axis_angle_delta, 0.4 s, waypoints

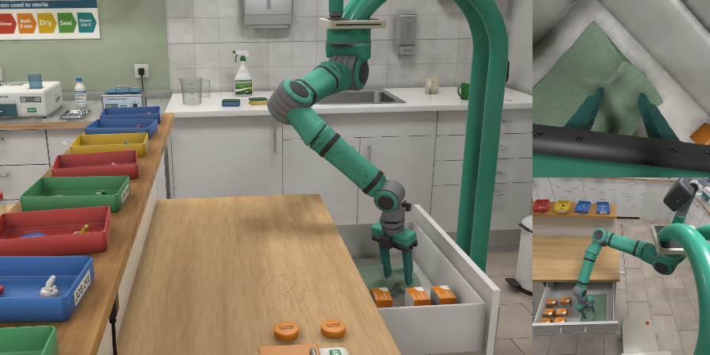R -10 470 693, -18 -14 -97, -59 81 0, 66. Camera 502 2066 1507, -7 -95 -29, -100 8 -1

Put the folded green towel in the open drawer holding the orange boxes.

position: 0.0 0.0 -0.5
